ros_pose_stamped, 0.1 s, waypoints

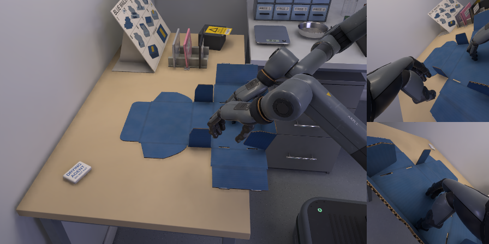R 540 -18 18, 1 1 -100, 95 32 2, 72, tips 18 1 124, 27 89 125, 6 90 124, -17 92 121. L 586 208 134, 16 -10 -98, -89 41 -19, 36, tips 17 -21 123, 26 -73 125, 6 -73 125, -15 -73 121. Base. Camera 588 865 699, 14 -76 -63, -99 -16 -3
right_pose: {position: {x: 0.5399, y: -0.0180, z: 0.0182}, orientation: {x: 0.585, y: 0.811, z: 0.010, w: 0.001}}
right_gripper: {position: 0.0721}
right_thumb: {thumb_x: 0.0175, thumb_y: 0.0007, thumb_z: 0.1236}
right_index: {index_x: 0.0274, index_y: 0.0888, index_z: 0.1250}
right_middle: {middle_x: 0.0056, middle_y: 0.0899, middle_z: 0.1239}
right_ring: {ring_x: -0.0166, ring_y: 0.0917, ring_z: 0.1213}
left_pose: {position: {x: 0.5860, y: 0.2081, z: 0.1343}, orientation: {x: -0.535, y: 0.839, z: -0.084, w: 0.042}}
left_gripper: {position: 0.0357}
left_thumb: {thumb_x: 0.0169, thumb_y: -0.0209, thumb_z: 0.1232}
left_index: {index_x: 0.0259, index_y: -0.0734, index_z: 0.1248}
left_middle: {middle_x: 0.0056, middle_y: -0.0727, middle_z: 0.1246}
left_ring: {ring_x: -0.0149, ring_y: -0.0733, ring_z: 0.1211}
base: {forward: 0.0000, left: 0.0000, turn_left: 0.000}

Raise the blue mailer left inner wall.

right_pose: {position: {x: 0.5400, y: -0.0228, z: 0.0050}, orientation: {x: 0.585, y: 0.811, z: 0.009, w: 0.004}}
right_gripper: {position: 0.0580}
right_thumb: {thumb_x: 0.0165, thumb_y: 0.0087, thumb_z: 0.1246}
right_index: {index_x: 0.0275, index_y: 0.0872, index_z: 0.1251}
right_middle: {middle_x: 0.0056, middle_y: 0.0895, middle_z: 0.1249}
right_ring: {ring_x: -0.0167, ring_y: 0.0913, ring_z: 0.1213}
left_pose: {position: {x: 0.5718, y: 0.2251, z: 0.1304}, orientation: {x: -0.474, y: 0.872, z: -0.110, w: 0.050}}
left_gripper: {position: 0.0361}
left_thumb: {thumb_x: 0.0170, thumb_y: -0.0202, thumb_z: 0.1233}
left_index: {index_x: 0.0259, index_y: -0.0738, index_z: 0.1248}
left_middle: {middle_x: 0.0056, middle_y: -0.0728, middle_z: 0.1247}
left_ring: {ring_x: -0.0152, ring_y: -0.0732, ring_z: 0.1211}
